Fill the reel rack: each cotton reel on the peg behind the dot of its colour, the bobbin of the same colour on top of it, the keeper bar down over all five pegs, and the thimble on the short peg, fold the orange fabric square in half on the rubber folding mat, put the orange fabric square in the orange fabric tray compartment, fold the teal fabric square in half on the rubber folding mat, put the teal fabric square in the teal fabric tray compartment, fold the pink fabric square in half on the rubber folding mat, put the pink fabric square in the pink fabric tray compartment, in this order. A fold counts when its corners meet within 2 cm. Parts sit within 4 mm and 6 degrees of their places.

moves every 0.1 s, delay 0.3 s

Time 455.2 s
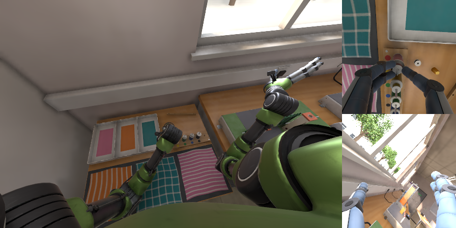C555 R636575367569464562522428434127t500425646i512574647m488574647e569651279 L496675325500600500483500598011t500514644i512485646m488487646e450656246 E490555

L500500499t500502500i500498500m500498500
Lt500503500i500497500m500496500
Lt500504500i500495500m500495500
Lt500506500i500493500m500494500
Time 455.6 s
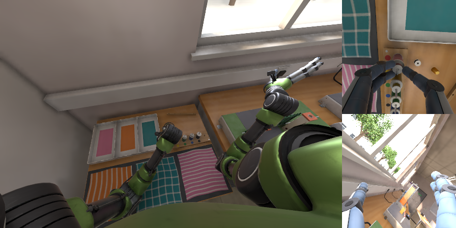C555 R636575367569464562522428434127t500425646i512574647m488574647e569651279 L496675325500600500483500598014t500516645i512484646m488485646e450656246 E490555

Lt500505500i500493500
Lt500504501i500493501m500497501
Li500499501
L499496499
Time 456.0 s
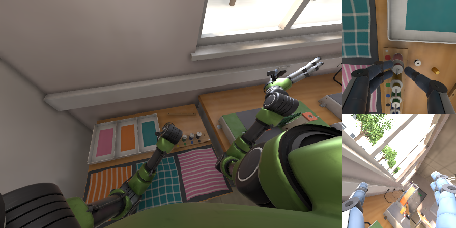C555 R636575367569464562522428434127t500425646i512574647m488574647e569651279 L496676325500600500483500598025t500521645i512478646m488480646e450656246 E490555

L499482499i500502500m500499500
L499469499
L499472499i500501500
L499485499
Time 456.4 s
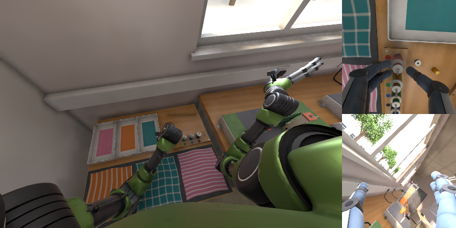C555 R636575367569464562522428434127t500425646i512574647m488574647e569651279 L496674325500600500483500598029t500523646i512476647m488478647e450656246 E490555

hold
hold
hold
L499500506
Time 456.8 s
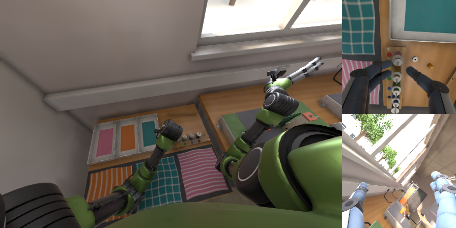C555 R636575367569464562522428434127t500425646i512574647m488574647e569651279 L496667325500600501483499598029t500523646i512477647m488477647e452655249 E490555

L499499515i500501500m500501500
L499499527500499500500
L499500535500498499500t500498500
L499507539500497499500t500499500
L499515536500497500500t500499500i500501500
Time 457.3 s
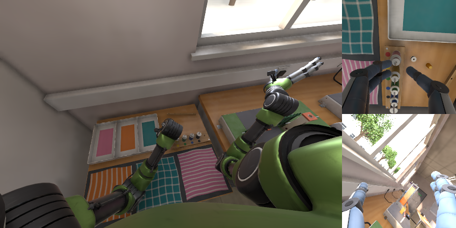C555 R636575367569464562522428434127t500425646i512574647m488574647e569651279 L496667328500600500483500598029t500523646i512478647m488478647e454654252 E490555

L499526524500497500500m500501500
L500534512500497500500t500499500
L501540501501497499500i500501500m500501500
L501541496
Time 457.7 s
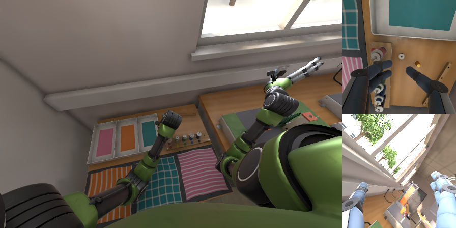C555 R635575367569464562522428434127t500425646i512574647m488574647e569651279 L496670341500600499479501598027t500522646i512478647m488478647e457652259 E490555

L500535495
L500527496
L500515497
hold
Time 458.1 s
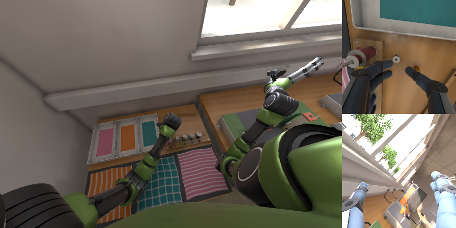C555 R635575366569464562522428434127t500425646i512574647m488574647e569651279 L496684343500600499476501597025t500521646i512479647m488479647e455653256 E490555

L499501499500500500500
L499499499
hold
hold
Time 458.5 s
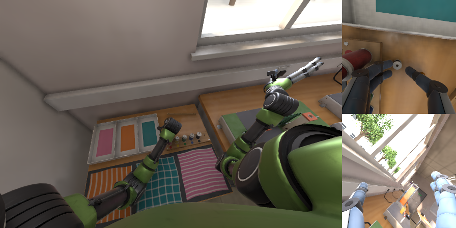C555 R636575367569464562522428434127t500425646i512574647m488574647e569651279 L496690342500600500476500597025t500521646i512480647m488479647e454654255 E490555

L499501500
L498503500
L498504500
L499505499
L499506499
L499505499
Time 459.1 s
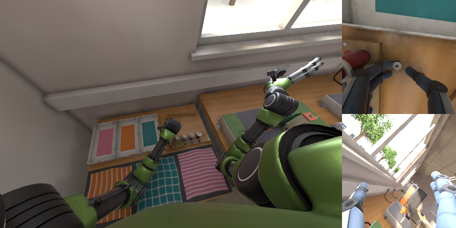C555 R636575367569464562522428434127t500425646i512574647m488574647e569651279 L496691342500600500476500597025t500521646i512480647m488479647e454654255 E490555

L499504499
hold
L500502499
L500502499
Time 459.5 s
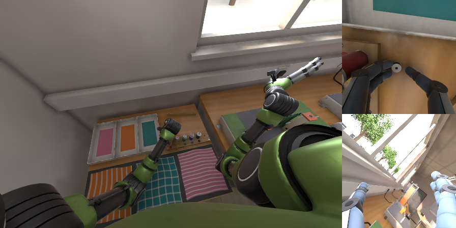C555 R636575367569464562522428434127t500425646i512574647m488574647e569651279 L496693342500600499476501597025t500521646i512480647m488479647e454654254 E490555

hold
L499502499
L499499499
hold
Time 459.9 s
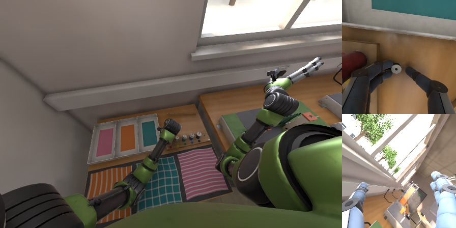C555 R635575367569464562522428434127t500425646i512574647m488574647e569651279 L496693342500600500476500597025t500521646i512480647m488479647e454654254 E490555

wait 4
L500500498t500498500i500501500m500501500
Lt500495498i500504499m500503499
Lt500494500i500505500m500505500
L499500499i500505500
L499500499t500497500i500504500m500504500
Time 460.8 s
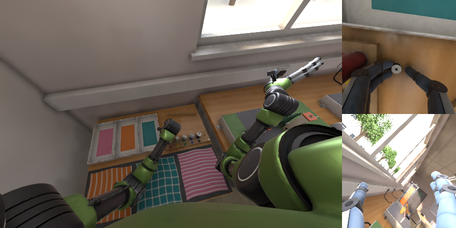C555 R636575367569464562522428434127t500425646i512574647m488574647e569651279 L496693342500600500476500597022t500519645i512481646m488480646e454654254 E490555

Lt500495500i500505500m500505500
Lt500499500i500505500
Li500501500m500501500
Lt500496498i500503499m500502499
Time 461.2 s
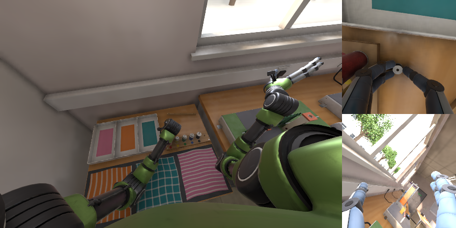C555 R636575367569464562522428434127t500425646i512574647m488574647e569651279 L496693342500600500476500597014t500516645i512485647m488484646e454654254 E490555

Lt500491496i500505497m500505497
Lt500490496i500507497m500506497
hold
Lm500507498
Li500507497
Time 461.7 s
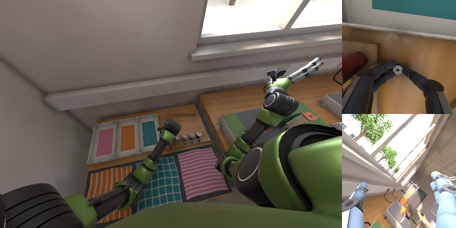C555 R636575367569464562522428434127t500425646i512574647m488574647e569651279 L496694342500600500476500597011t500514645i512486647m488486646e453654254 E490555

hold
hold
L499495499
L499489500
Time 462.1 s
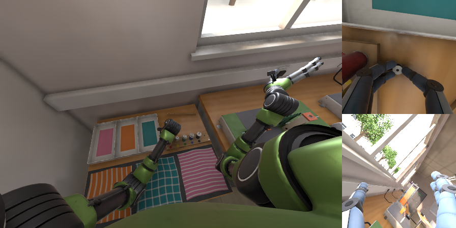C555 R636575367569464562522428434127t500425646i512574647m488574647e569651279 L496694342500600500476501597010t500514645i512486646m488486646e453654254 E490555

L499481500
L499474501
L499466501
L499460501
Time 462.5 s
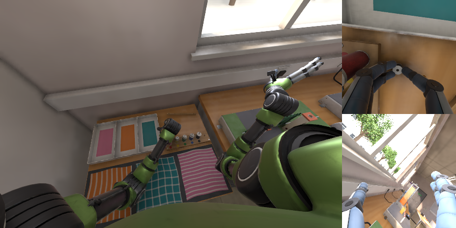C555 R636575367569464562522428434127t500425646i512574647m488574647e569651279 L496691342500600500476500597010t500514645i512486646m488486646e454654254 E490555

L500457501
L502456501500501500500
L510460500
L519465498500502500500
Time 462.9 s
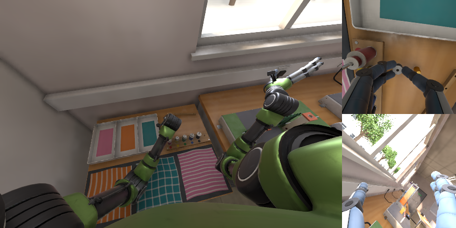C555 R636575367569464562522428434127t500425646i512574647m488574647e569651279 L496680343500600500476500597010t500514645i512486646m488486646e455653257 E490555

L530475495
L537484493500502500500
L542493492500502500500
L543497492500502500500
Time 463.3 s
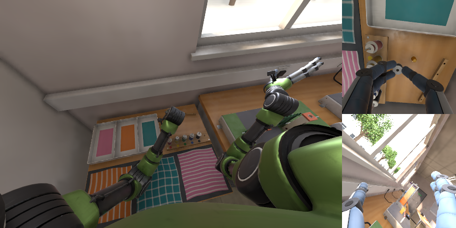C555 R636575367569464562522428434127t500425646i512574647m488574647e569651279 L502665343500600500478500598010t500514645i512486646m488486646e461650263 E490555

L543499492500502500500
L543499492
L543500491500502500500
L543500491
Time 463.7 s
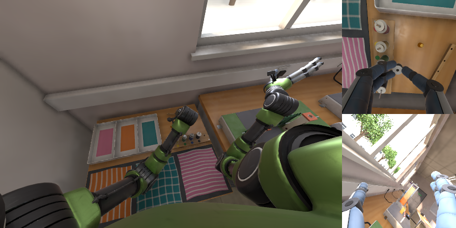C555 R635575367569464562522428434127t500425646i512574647m488574647e569651279 L517663341500600500480500598010t500514645i512486646m488486646e469647266 E490555

L543499491
L542499492501501499500
L537500493
L531501494
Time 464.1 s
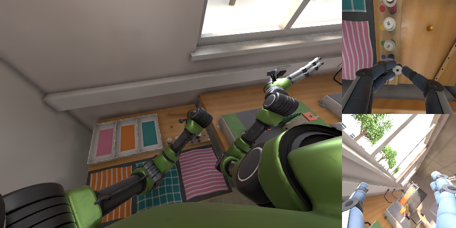C555 R635575367569464562522428434127t500425646i512574647m488574647e569651279 L531663338500600500482500598010t500514645i512486646m488486646e475644267 E490555

L520505496
L511507497
L504506498
hold
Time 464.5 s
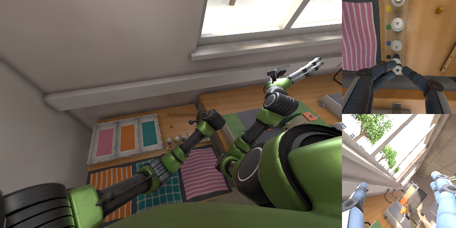C555 R635575367569464562522428434127t500425646i512574647m488574647e568651279 L545664336500600500483500599010t500514645i512486646m488486646e484639268 E490555

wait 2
L499500499
L499501498
L499503498
L499504498
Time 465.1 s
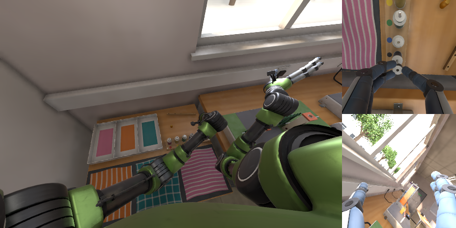C555 R635575367569464562522428434127t500425646i512574647m488574647e569651279 L546666336500600500483500598010t500514645i512486646m488486646e484639268 E490555

L499505498
L499506498
L499507499
L499507499
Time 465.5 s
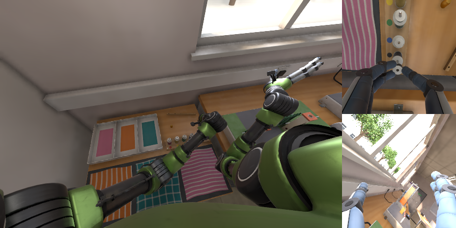C555 R635575367569464562522428434127t500425646i512574647m488574647e569651279 L546667336500600501483500599010t500514645i512486646m488486646e484640268 E490555

L499506499
L499506499
L499506499
L499506499
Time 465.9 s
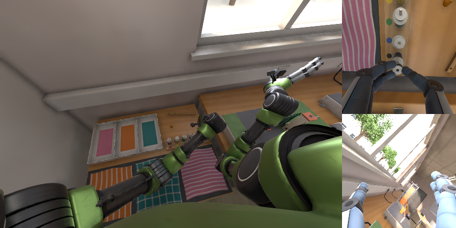C555 R635575367569464562522428434127t500425646i512574647m488574647e569651279 L546670335500600500483500598010t500514645i512486646m488486646e483640267 E490555

L499505499500500500500
L499505499
L499506499
L499507499
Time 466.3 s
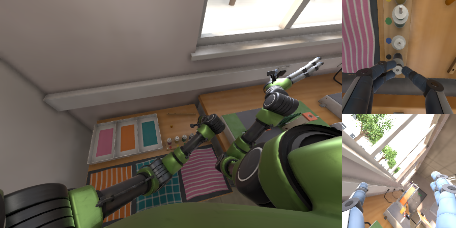C555 R635575367569464562522428434127t500425646i512574647m488574647e569651279 L546672335500600501483500599010t500514645i512486646m488486646e483641267 E490555

L499506499
L499506499
L499505499
hold
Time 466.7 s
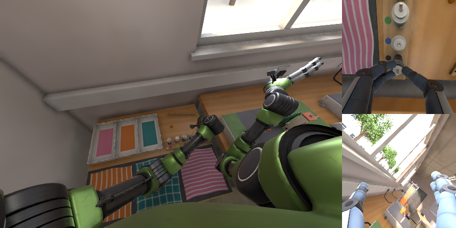C555 R635575367569464562522428434127t500425646i512574647m488574647e569651279 L546675335500600500483500598010t500514645i512486646m488486646e482641267 E490555

L499499499
hold
hold
hold
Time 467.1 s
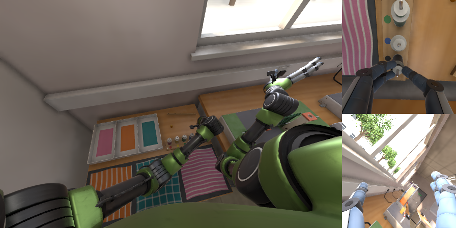C555 R635575367569464562522428434127t500425646i512574647m488574647e569651279 L546676336501600500483500599010t500514645i512487646m488486646e482641267 E490555

hold
hold
L499499498t500496499i500503500m500504499
Lt500499500i500501500m500501500
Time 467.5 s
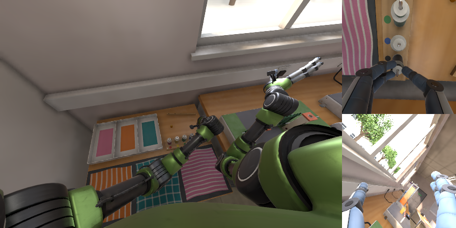C555 R635575367569464562522428434127t500425646i512574647m488574647e569651279 L546675336500600500483500598010t500514645i512487646m488486646e482641267 E490555

Lt500501500i500499500m500499500
Lt500503500i500497500m500497500
Lt500504500i500496500m500496500
Lt500507500i500493500m500493500
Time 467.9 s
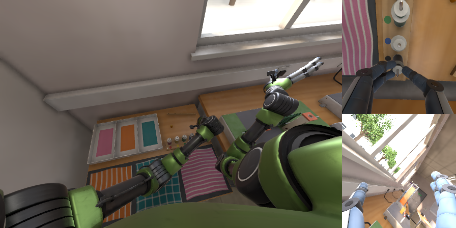C555 R635575367569464562522428434127t500425646i512574647m488574647e569651279 L546675335500600500483500598012t500515645i512486646m488486646e482641267 E490555

hold
Lt500504500
hold
Lt500501500
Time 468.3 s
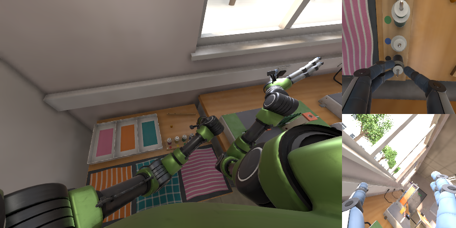C555 R635575367569464562522428434127t500425646i512574647m488574647e569651279 L546675335500600500483500598023t500521645i512481646m488481646e482641267 E490555

L499495499
L500487499
L500479499
L500475499
L499479499
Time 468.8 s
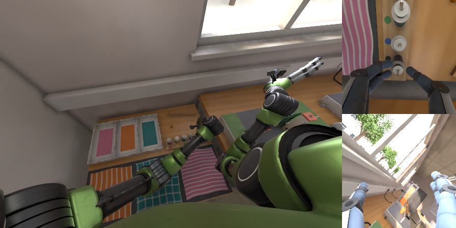C555 R635575367569464562522428434127t500425646i512574647m488574647e569651279 L546675335500600500483500599028t500523645i512478646m488478646e482641267 E490555

L499487499
hold
hold
hold
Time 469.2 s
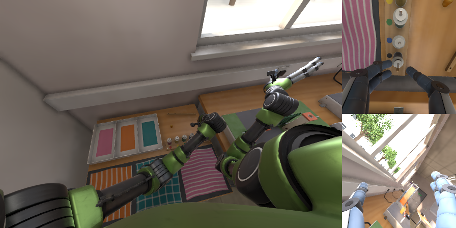C555 R635575367569464562522428434127t500425646i512574647m488574647e569651279 L546667335500600500483500599028t500523645i512478646m488478646e484640268 E490555

L497499505
L494499513
L490500523
L486501532500501500500t500499500
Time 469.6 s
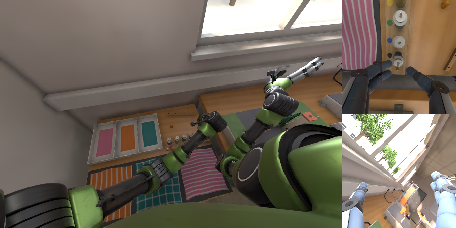C555 R635575367569464562522428434127t500425646i512574647m488574647e569651279 L546667336500600500483500599028t500523645i512478646m488478646e484639268 E490555

L482504538500503500500
L479507541500504500500
L477510542500505500500
L476513542501506500500
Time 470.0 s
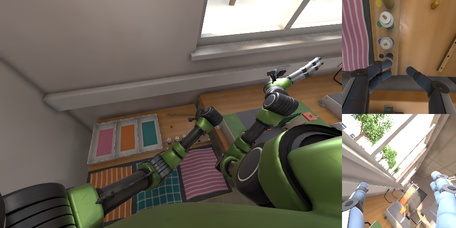C555 R635575367569464562522428434127t500425646i512574647m488574647e569651279 L541667346500600500484500599028t500523645i512478646m488478646e483637273 E490555

L476515541501507500500i500501500m500501500
L476516541501507500500
L476516541501506499500
L476516540500505499500
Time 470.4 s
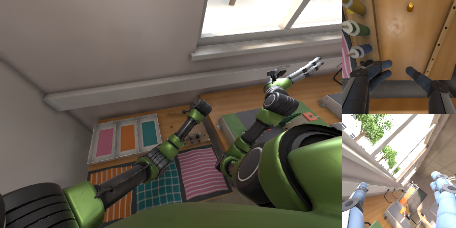C555 R635575366569464562522428434127t500425646i512574647m488574647e569651279 L534671360499600500490500600027t500523645i512478646m488478646e481636278 E490555

L476516540500504500500t500496499i500502499m500502499
L477517540501504500500t500500501i500499500m500499500
L480522535t500500501i500500501m500500501
L484525527i500500501m500500501
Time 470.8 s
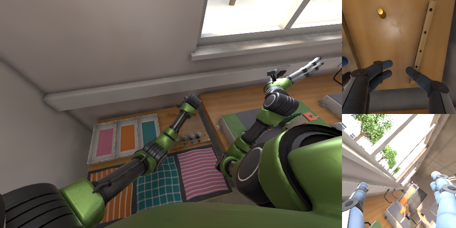C555 R635575366569464562522428434127t500425646i512574647m488574647e569651279 L526677375500600499497501600026t500522645i512479646m488479646e478633286 E490555

L489524516
L494520508
L497512502
L499505500
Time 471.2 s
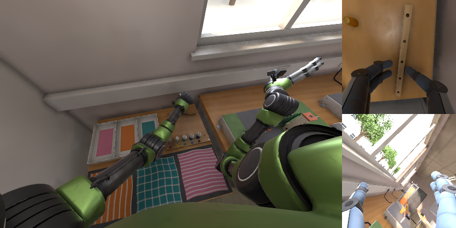C555 R637575367568464563523428435127t500425646i512574647m488574647e572651278 L521686387500600500499500600026t500522646i512479647m488479647e479625293 E490555

hold
hold
hold
L500499498
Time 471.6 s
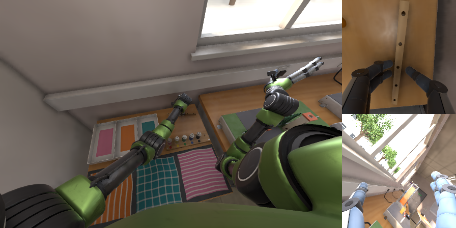C555 R637575367569464563523428435127t500425646i512574647m488574647e572651278 L520689388500600500499500600025t500522646i512479647m488479647e479625294 E490555

L501500497
L501502496
L500504497
L499505498
L499504499
L500503499
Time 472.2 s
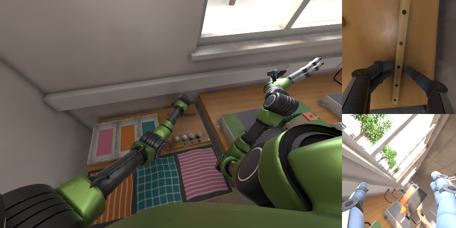C555 R637575367569464563523428435127t500425646i512574647m488574647e572651278 L521690387500600500499500600025t500522646i512479647m488479647e479625294 E490555

L500502499
hold
L499501498
hold
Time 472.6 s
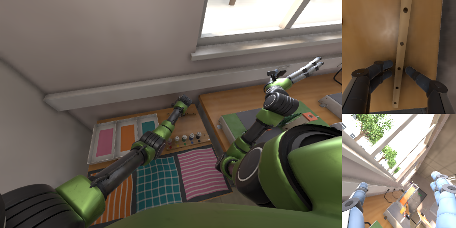C555 R635575366569464562522428434127t500425646i512574647m488574647e569651278 L519692388500600500500500600025t500522646i512479647m488479647e476625295 E490555

L499502499
L499501499
L499501499
L499502499t500501500
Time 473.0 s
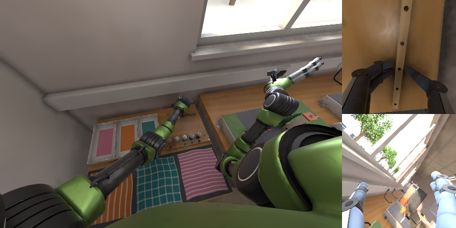C555 R635575366569464562522428434127t500425646i512574647m488574647e569651278 L519693388500600500500500600025t500522646i512479647m488479647e476625295 E490555

L499503499t500501499
L499499499t500497499i500502499m500502499
Lt500492497i500506498m500506498
Lt500487496i500509497m500509497
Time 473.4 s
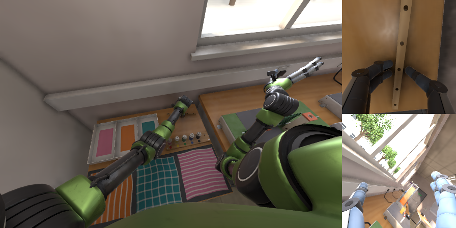C555 R635575366569464562522428434127t500425646i512574647m488574647e569651279 L520694388500600500500500600025t500521646i512479647m488479647e476625296 E490555

Lt500488496i500509497m500509497
Li500507498m500507498
L499498498i500507498m500507498
Lt500494498
